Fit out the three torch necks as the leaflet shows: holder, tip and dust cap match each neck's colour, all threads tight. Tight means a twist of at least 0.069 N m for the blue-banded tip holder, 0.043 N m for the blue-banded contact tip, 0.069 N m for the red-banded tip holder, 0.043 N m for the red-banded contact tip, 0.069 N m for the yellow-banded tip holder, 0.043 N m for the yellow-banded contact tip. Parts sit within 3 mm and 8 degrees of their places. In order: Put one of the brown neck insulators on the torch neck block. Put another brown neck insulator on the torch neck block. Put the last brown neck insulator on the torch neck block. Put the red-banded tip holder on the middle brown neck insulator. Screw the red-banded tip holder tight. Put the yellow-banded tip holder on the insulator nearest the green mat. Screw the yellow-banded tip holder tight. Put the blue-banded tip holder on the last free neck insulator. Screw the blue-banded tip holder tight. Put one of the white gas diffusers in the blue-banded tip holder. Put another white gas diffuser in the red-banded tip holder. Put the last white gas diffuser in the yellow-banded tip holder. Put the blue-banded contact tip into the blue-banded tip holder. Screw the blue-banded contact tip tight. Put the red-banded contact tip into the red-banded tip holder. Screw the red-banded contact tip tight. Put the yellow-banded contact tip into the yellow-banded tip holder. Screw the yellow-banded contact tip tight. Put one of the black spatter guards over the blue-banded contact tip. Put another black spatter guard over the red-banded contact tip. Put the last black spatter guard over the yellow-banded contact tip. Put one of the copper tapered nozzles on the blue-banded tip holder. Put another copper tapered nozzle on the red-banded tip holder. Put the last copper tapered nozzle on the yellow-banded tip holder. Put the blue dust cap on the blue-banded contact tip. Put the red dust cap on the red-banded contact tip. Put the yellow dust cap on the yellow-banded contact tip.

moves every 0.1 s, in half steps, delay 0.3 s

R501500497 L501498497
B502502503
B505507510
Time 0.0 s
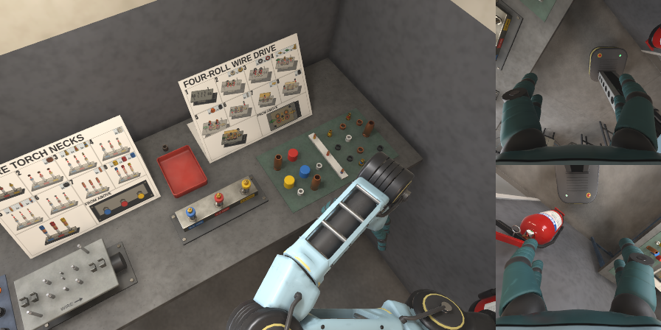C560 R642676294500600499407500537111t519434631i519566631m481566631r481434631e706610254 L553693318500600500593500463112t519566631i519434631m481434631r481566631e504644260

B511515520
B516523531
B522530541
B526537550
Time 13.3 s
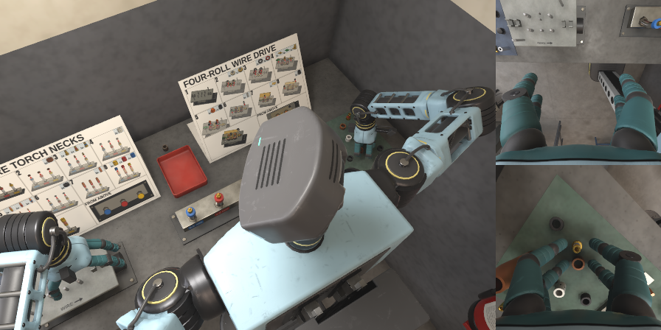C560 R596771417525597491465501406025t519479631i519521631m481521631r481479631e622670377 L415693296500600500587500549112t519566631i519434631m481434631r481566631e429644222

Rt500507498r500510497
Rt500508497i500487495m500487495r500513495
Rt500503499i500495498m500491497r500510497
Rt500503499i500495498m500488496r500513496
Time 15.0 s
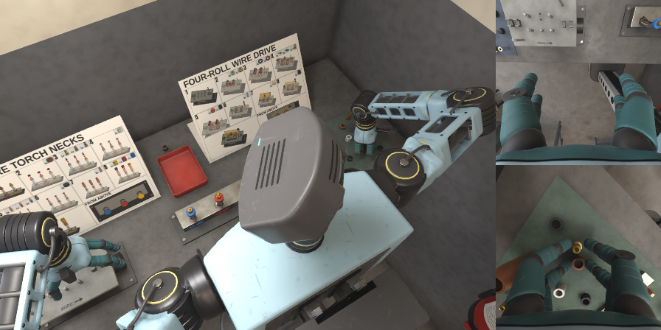C560 R596771417525597491465501406016t519483631i519516631m481518631r481483631e622670377 L415693296500600500587500549112t519566631i519434631m481434631r481566631e429644222

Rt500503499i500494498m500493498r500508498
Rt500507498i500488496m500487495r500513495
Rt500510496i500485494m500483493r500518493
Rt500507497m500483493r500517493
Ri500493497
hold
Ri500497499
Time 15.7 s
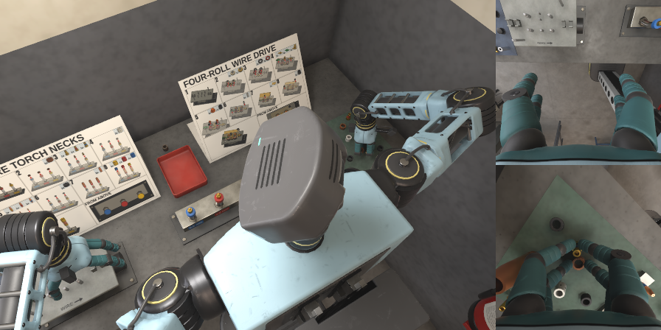C560 R596771417525597492465501406000t519491628i519504626m481516631r481484631e622670377 L415693296500600500587500549112t519566631i519434631m481434631r481566631e429644222

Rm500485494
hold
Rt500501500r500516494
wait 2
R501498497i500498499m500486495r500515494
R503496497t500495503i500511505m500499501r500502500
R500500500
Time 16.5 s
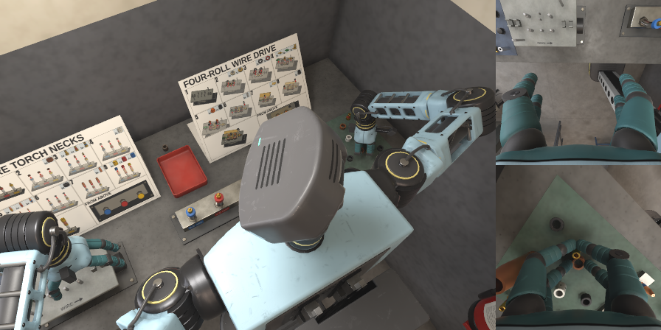C560 R596771417525597492465501406000t519490628i519504627m481516631r481484631e622670377 L415693296500600500587500549112t519566631i519434631m481434631r481566631e429644222

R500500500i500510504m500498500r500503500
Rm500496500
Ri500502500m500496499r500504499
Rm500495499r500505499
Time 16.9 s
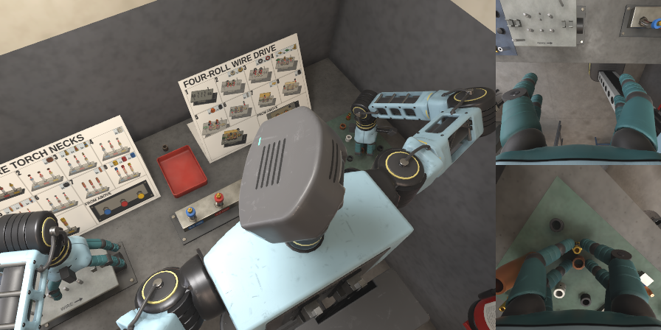C560 R597771417525597491465501406011t519486631i519514631m481517632r481483632e622670376 L415693296500600500587500549112t519566631i519434631m481434631r481566631e429644222

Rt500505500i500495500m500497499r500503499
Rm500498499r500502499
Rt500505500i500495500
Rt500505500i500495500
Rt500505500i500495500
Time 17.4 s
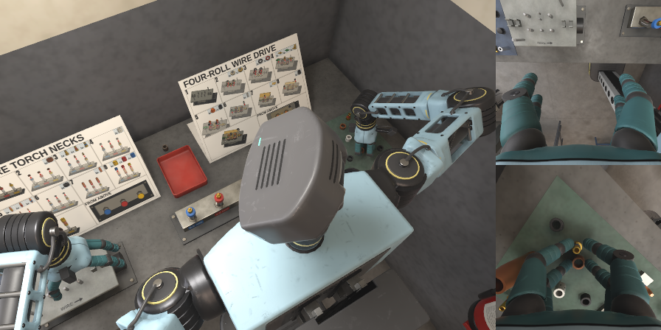C560 R597771417525597491465500406006t519489631i519512631m481517632r481483632e622670376 L415693296500600500587500549112t519566631i519434631m481434631r481566631e429644222

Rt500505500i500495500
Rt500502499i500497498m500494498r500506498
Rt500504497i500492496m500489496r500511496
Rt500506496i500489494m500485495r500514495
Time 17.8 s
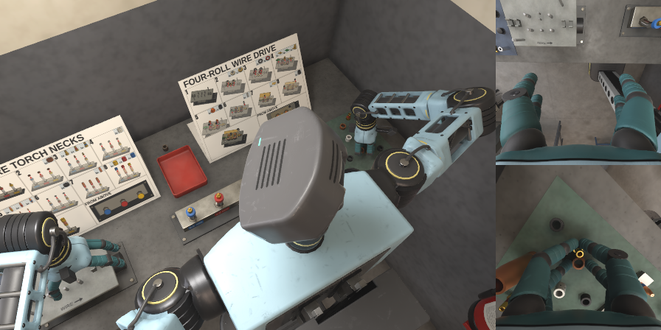C560 R597771417525597491465501406000t519494632i519508632m481517632r481483632e622670377 L415693296500600500587500549112t519566631i519434631m481434631r481566631e429644222

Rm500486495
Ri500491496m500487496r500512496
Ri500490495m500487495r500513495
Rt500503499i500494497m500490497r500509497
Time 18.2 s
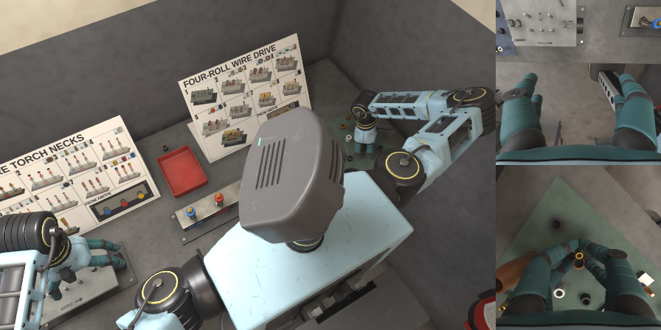C560 R596771417525597491465501406000t519495630i519506630m481516631r481484631e622670377 L415693296500600500587500549112t519566631i519434631m481434631r481566631e429644222

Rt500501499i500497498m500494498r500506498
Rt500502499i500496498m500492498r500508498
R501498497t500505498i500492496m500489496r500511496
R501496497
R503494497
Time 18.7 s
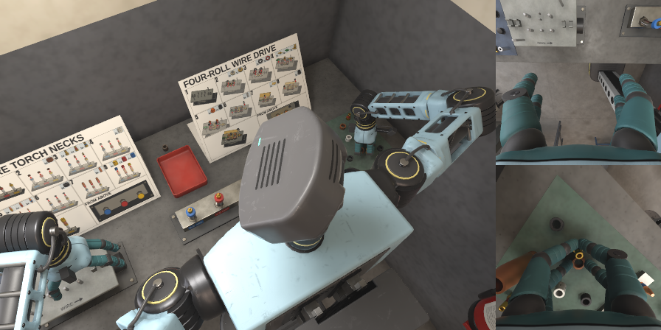C560 R596771417525597491465501406000t519494630i519507630m481516631r481484631e622670377 L415693296500600500587500549112t519566631i519434631m481434631r481566631e429644222

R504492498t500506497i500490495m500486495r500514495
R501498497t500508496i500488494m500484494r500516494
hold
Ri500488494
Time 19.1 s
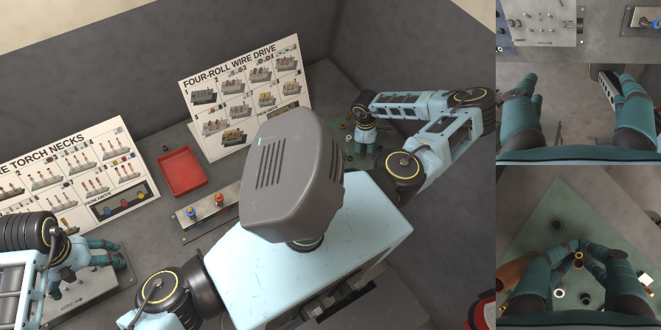C560 R597770417525597491465501406000t519494630i519506630m481516631r481484631e623670376 L415693296500600500587500549112t519566631i519434631m481434631r481566631e429644222

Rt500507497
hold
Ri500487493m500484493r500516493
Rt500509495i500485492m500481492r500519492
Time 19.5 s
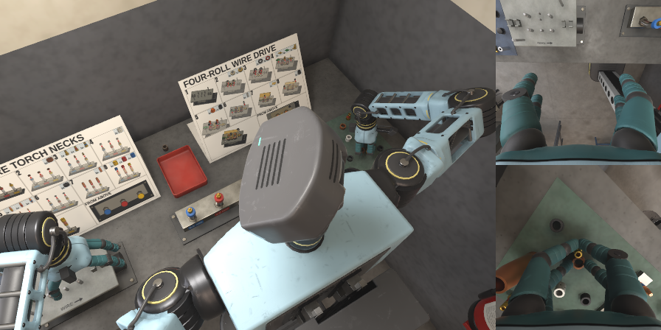C560 R597770417525597491465501406000t519495630i519506630m481516631r481484631e623670376 L415693296500600500587500549112t519566631i519434631m481434631r481566631e429644222

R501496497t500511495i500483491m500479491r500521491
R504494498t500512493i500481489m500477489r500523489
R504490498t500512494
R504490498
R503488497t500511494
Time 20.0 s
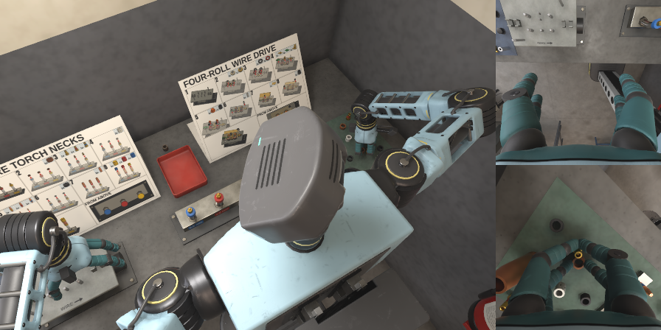C560 R597770417525597491465501406000t519495630i519506630m481516631r481485631e623670376 L415693296500600500587500549112t519566631i519434631m481434631r481566631e429644222

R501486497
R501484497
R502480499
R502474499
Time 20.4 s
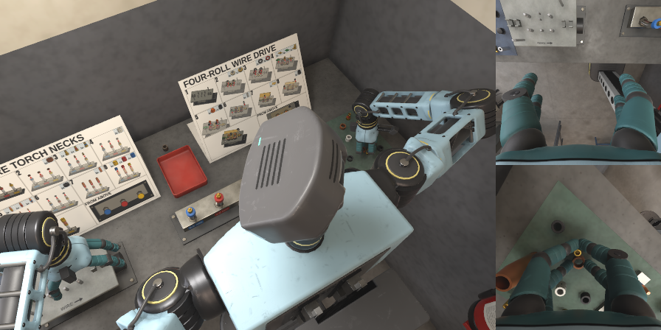C560 R597769417525597491465501406000t519495629i519506630m481515631r481485631e624670375 L415693296500600500587500549112t519566631i519434631m481434631r481566631e429644222

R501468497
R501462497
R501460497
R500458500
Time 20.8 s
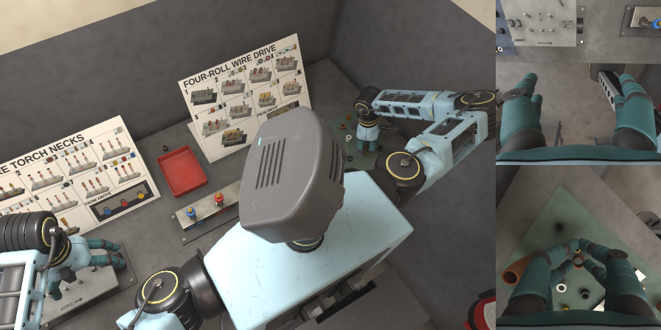C560 R597765417525597491465501406000t519495629i519506630m481515631r481485631e625669373 L415693296500600500587500549112t519566631i519434631m481434631r481566631e429644222

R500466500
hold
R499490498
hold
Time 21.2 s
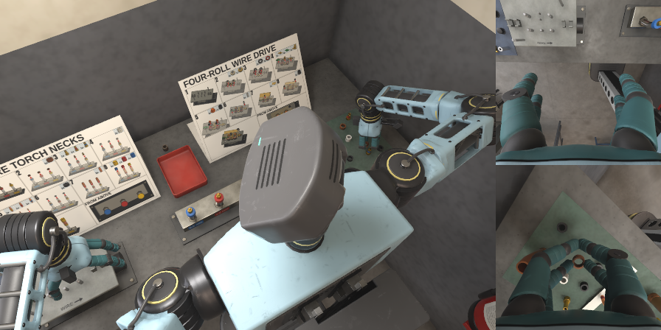C560 R597759417524597492465501406000t519495629i519506630m481515631r481485631e627669370 L415693296500600500587500549112t519566631i519434631m481434631r481566631e429644222

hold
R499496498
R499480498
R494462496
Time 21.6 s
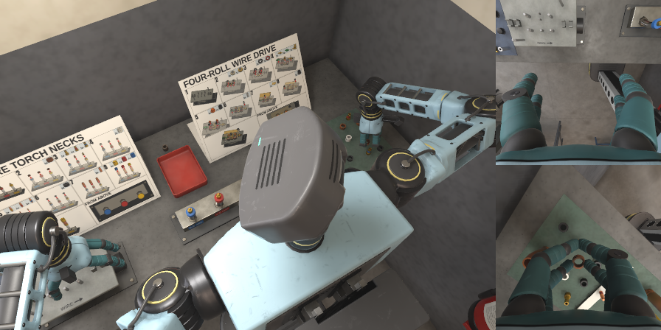C560 R597757417525597491465501406000t519495629i519506630m481515631r481485631e628669369 L415693296500600500587500549112t519566631i519434631m481434631r481566631e429644222

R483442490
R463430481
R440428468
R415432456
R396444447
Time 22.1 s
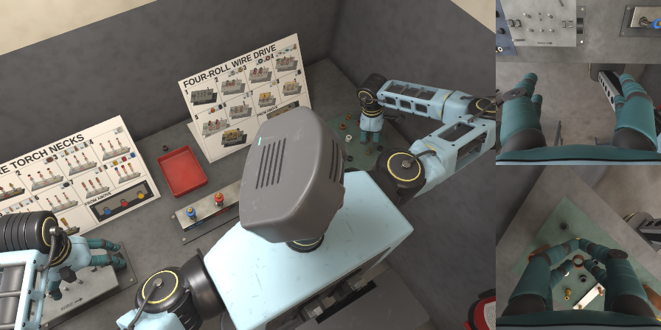C560 R595750416524597492465501406000t519495629i519506630m481515631r481485631e629668367 L415693296500600500587500549112t519566631i519434631m481434631r481566631e429644222

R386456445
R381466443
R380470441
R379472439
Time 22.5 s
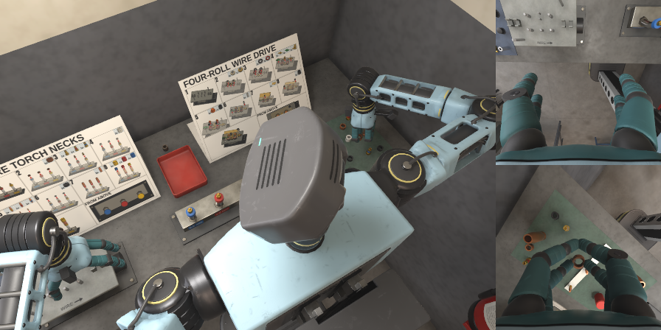C560 R580740409525597492465501406000t519495629i519506630m481515631r481485631e627667370 L415693296500600500587500549112t519566631i519434631m481434631r481566631e429644222

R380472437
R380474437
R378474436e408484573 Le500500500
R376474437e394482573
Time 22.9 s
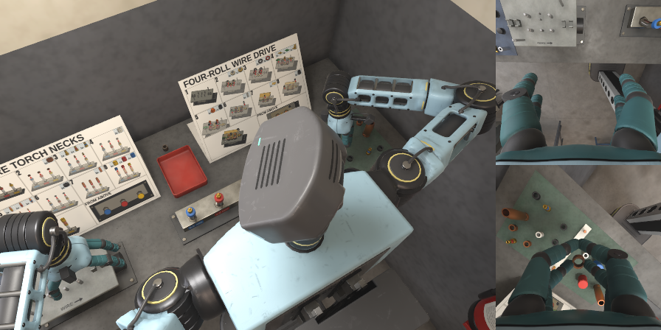C560 R563736401525596492465502406000t519495629i519506630m481515631r481485631e618666381 L415693296500600500587500549112t519566631i519434631m481434631r481566631e429644222

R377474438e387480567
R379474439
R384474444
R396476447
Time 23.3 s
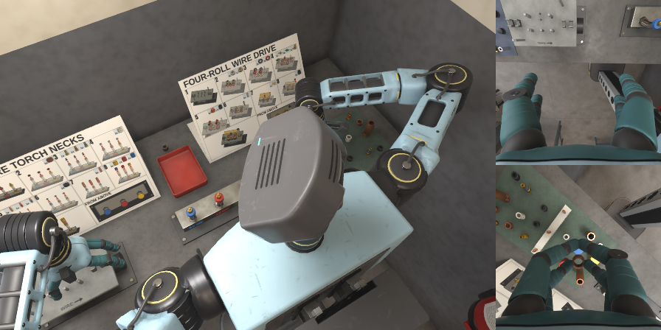C560 R544731391525596492465502406000t519495629i519506630m481515631r481485631e602664393 L415693296500600500587500549112t519566631i519434631m481434631r481566631e429644222

R412480454
R431484463
R448488471
R470492481
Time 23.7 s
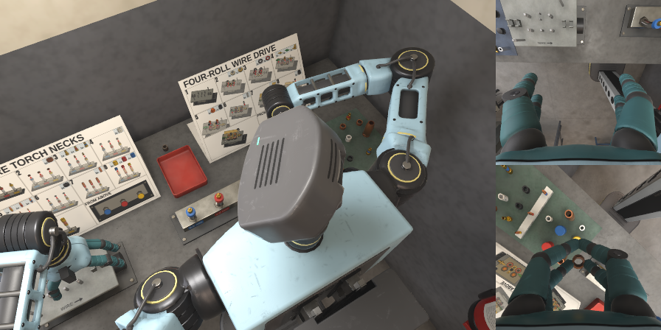C560 R525727383526596492465502406000t519495629i519506630m481515631r481485631e584662400 L415693296500600500587500549112t519566631i519434631m481434631r481566631e429644221

hold
hold
hold
R502500499
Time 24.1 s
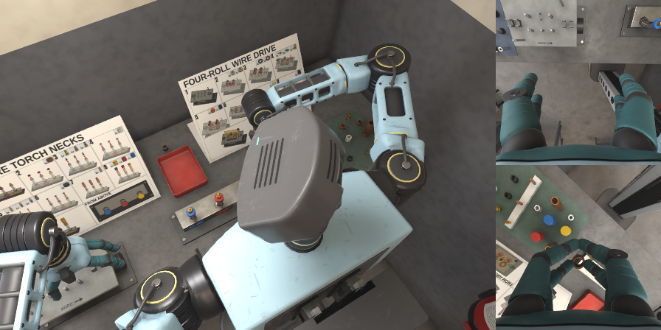C560 R517725379525596492465501406000t519495629i519506630m481515631r481485631e577662401 L415693296500600500587500549112t519566631i519434631m481434631r481566631e429644221

hold
R495500498
R486502493
R469504485
R454506479
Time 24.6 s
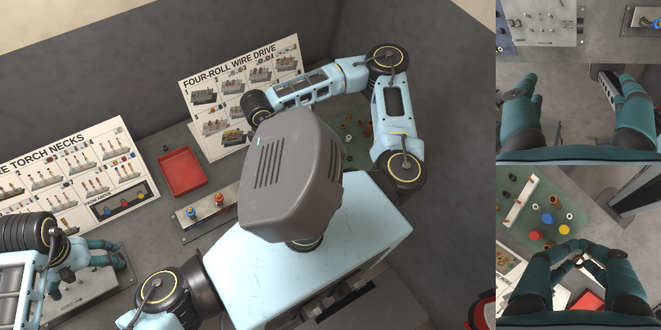C560 R517725378525597491465501406000t519495629i519506630m481515631r481485631e577662401 L415693296501600500587499549112t519566631i519434631m481434631r481566631e429644221

R437508475
R427510473e418500497
R430516474 Le498502501
R442524477
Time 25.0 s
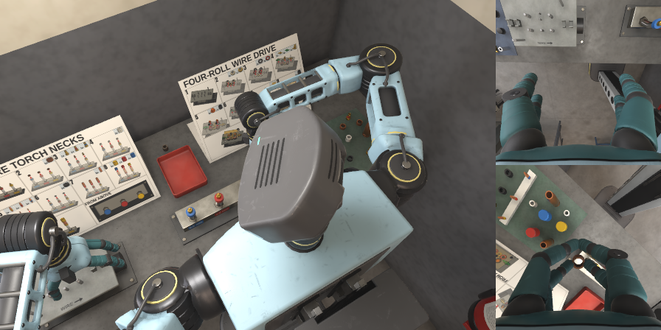C560 R511726376525596491465501406000t519495629i519506630m481515631r481485631e569663402 L415693296500600500587500549112t519566631i519434631m481434631r481566631e429644221

R462528484
R481526491
R496520495
hold
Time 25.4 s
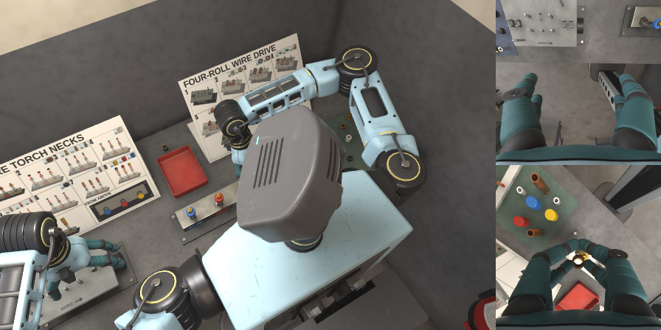C560 R500729373526596491465501406000t519495629i519506630m481515631r481485631e557664401 L415693296501600500587499549112t519566631i519434631m481434631r481566631e429644221

hold
hold
hold
hold
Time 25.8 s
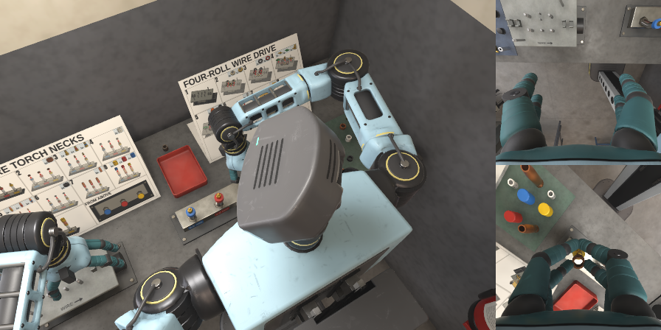C560 R498732372525596491465501406000t519495629i519506630m481515631r481485631e556665400 L415693296500600500587500549112t519566631i519434631m481434631r481566631e429644221

hold
R504500500
hold
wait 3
R504504498
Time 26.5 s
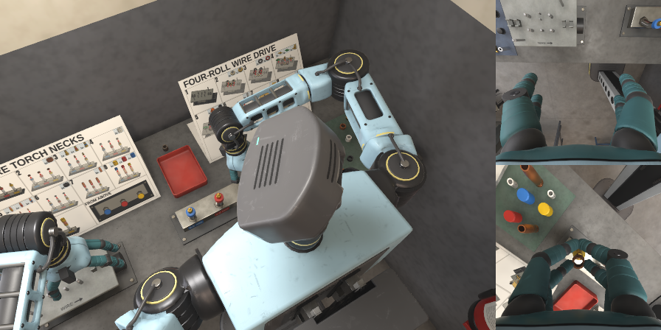C560 R499732372525597491465501406000t519495629i519506630m481515631r481485631e557665400 L415693296501600500587499549112t519566631i519434631m481434631r481566631e429644221

R504508498
R504512498
R504514498
R504516498
R504516498
R502516499
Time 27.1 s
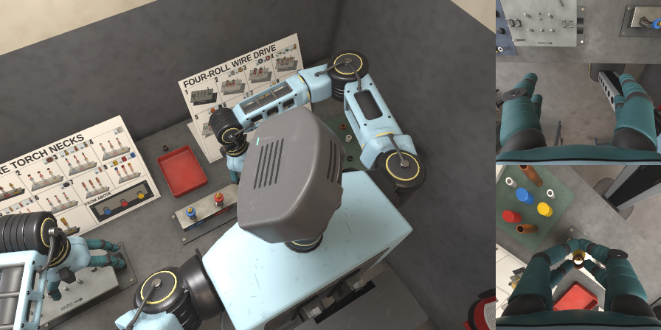C560 R499734372525597491465501406000t519495629i519506630m481515631r481485631e557666400 L415693296501600500587499549112t519566631i519434631m481434631r481566631e429644221

R502514499
R502512499
hold
hold
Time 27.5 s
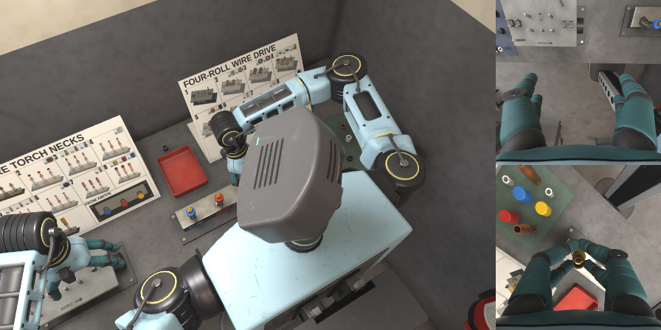C560 R499737372525596491465501406000t519495629i519506630m481515631r481485631e556667400 L415693296501600500587499549112t519566631i519434631m481434631r481566631e429644221

hold
hold
hold
R501502497
R501504497
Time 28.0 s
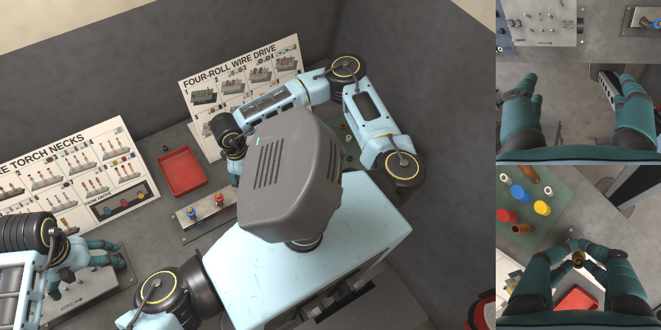C560 R499738372525597491465501406000t519495629i519506630m481515631r481485631e556668400 L415693296501600500587499549112t519566631i519434631m481434631r481566631e429644221

R503506497
R504506498
R504506498
R502508499
R502508499
hold
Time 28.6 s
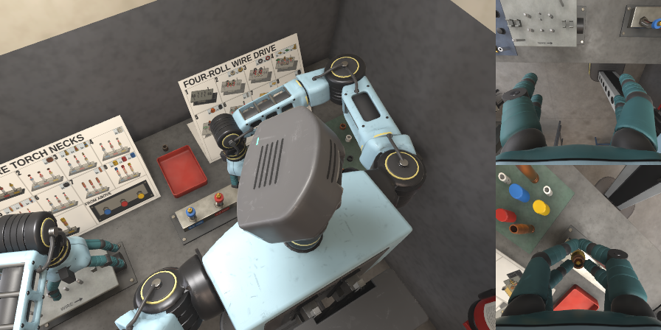C560 R498739372525597491465501406000t519495629i519506630m481515631r481485631e556668400 L415693296501600500587499549112t519566631i519434631m481434631r481566631e429644221

R504506498
R504506498
R504508498
hold
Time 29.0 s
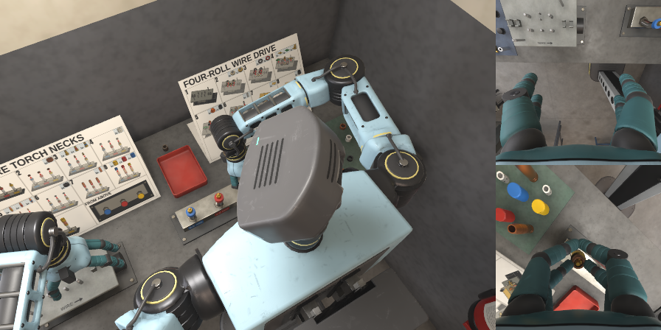C560 R498740372525597491465501406000t519495629i519506630m481515631r481485631e556669400 L415693296501600500587499549112t519566631i519434631m481434631r481566631e429644221

R504506498
R504498498
hold
hold
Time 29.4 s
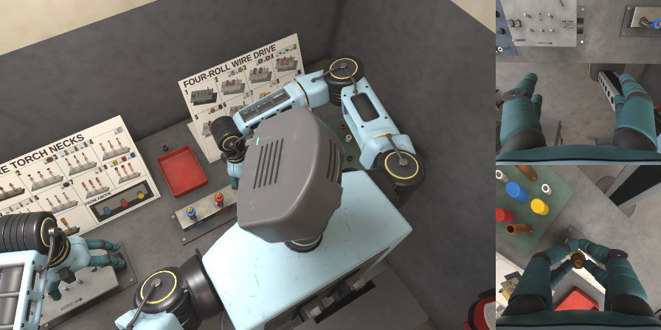C560 R498741372525597492465501406000t519495629i519506630m481515631r481485631e556669400 L415693296501600500587499549112t519566631i519434631m481434631r481566631e429644221

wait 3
R502500499
R502502499
R502504499
R504506498
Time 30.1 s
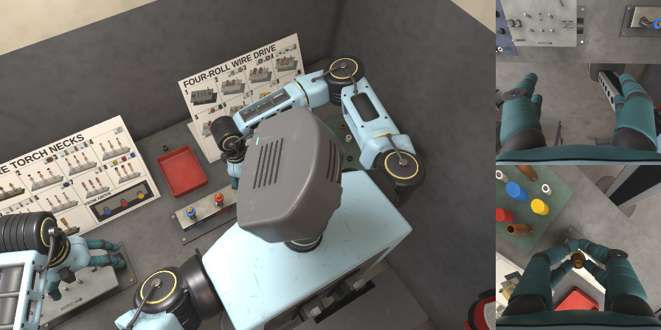C560 R498741372525597491465501406000t519495629i519506630m481515631r481485631e556669400 L415693296501600500587499549112t519566631i519434631m481434631r481566631e429644221

R504508498
R504506498
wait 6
R504500498i500482490m500479490r500521490
R504502498t500504497i500490494m500486494r500515494
Rt500490501i500507500m500500499r500500499
Rt500483501i500516501m500507500r500493500
Rt500484502i500517502m500508501r500492500
Rt500490501m500508501r500493501
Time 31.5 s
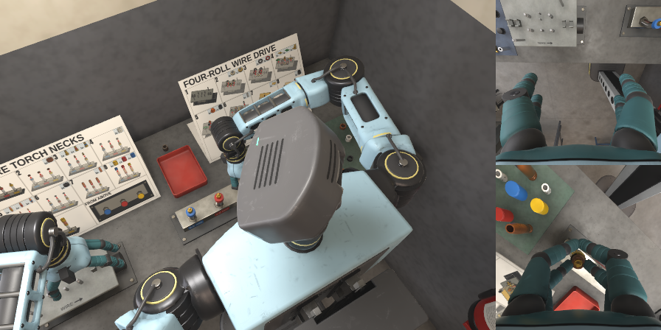C560 R498741372524597492465501406000t519494629i519506629m481515630r481485631e556670400 L415693296501600500587499549112t519566631i519434631m481434631r481566631e429644221

Ri500506501m500504501r500496501
Rm500501500r500499500
R502494499
R503490501r500501500
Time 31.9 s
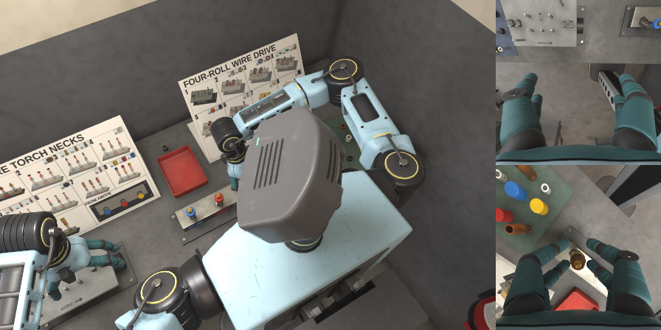C560 R499742371525597491465501406027t519478631i519521631m481522631r481477631e555670400 L415693296501600500587499549112t519566631i519434631m481434631r481566631e429644221

R503480501
R504470500
R504460498
R504456498
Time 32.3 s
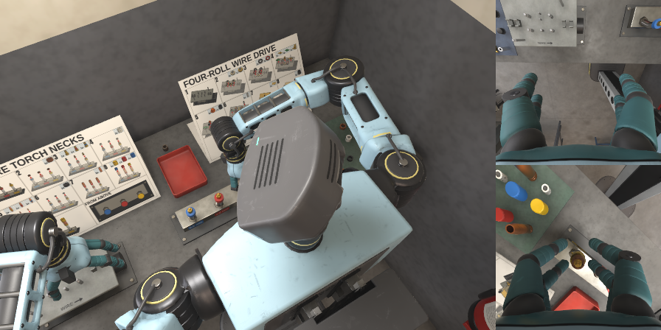C560 R498740372525597491465501406028t519478631i519522631m481523631r481477631e556669400 L415693296501600500587499549112t519566631i519434631m481434631r481566631e429644221

R501458497
R502464499
hold
R504488498
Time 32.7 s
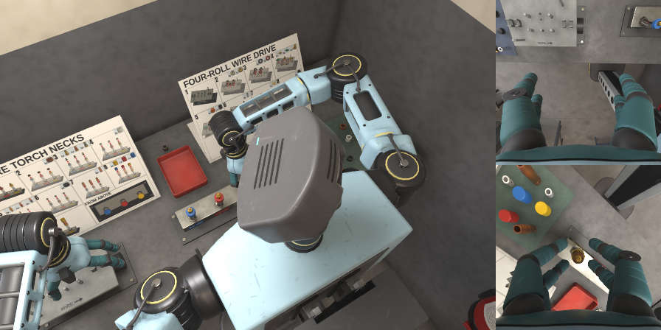C560 R499734372524597492465501406028t519478631i519522631m481523631r481477631e556666400 L415693296501600500587499549112t519566631i519434631m481434631r481566631e429644221

hold
hold
hold
R510500509500492504500
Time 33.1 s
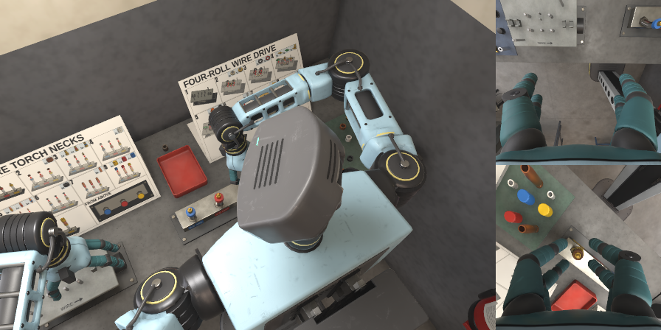C560 R499731371525597491465501406028t519478631i519522631m481523631r481477631e557665400 L415693296501600500587499549112t519566631i519434631m481434631r481566631e429644221

R521502517500484509500
R535506530499476513500
R550512539498474514500
R565516552498474514500
R576520563499474513500
